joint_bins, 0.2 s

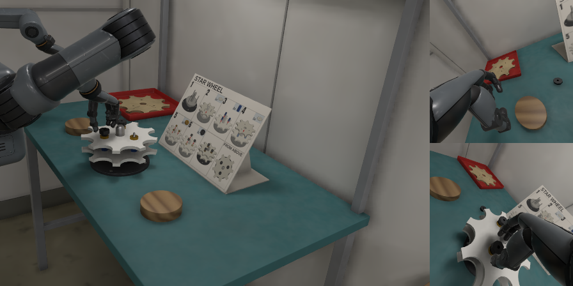R joints 121 59 -103 128 -106 58 -93, 414 -6 1009, 0 -1 -100, 97 24 0, 45, tips 17 16 124, 26 77 125, 6 77 125, -13 40 66. L joints 106 124 -102 124 -93 55 -138, 464 340 1068, 4 -13 -99, -97 -25 -1, 21, tips 17 -21 107, 26 -72 109, 6 -44 75, -13 -41 66. Torso joints 636. Base. Camera -216 -1130 1539, 65 64 -41, 72 -68 9

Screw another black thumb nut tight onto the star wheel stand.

121 140 126 129 129 104 88 117 128 128 128 128 128 128 128 128 128 128 128 128 128 128 128 128 128 128 128 56 128 128 128 128 128 128 128 128 128 128 128 128 128 128 128 128
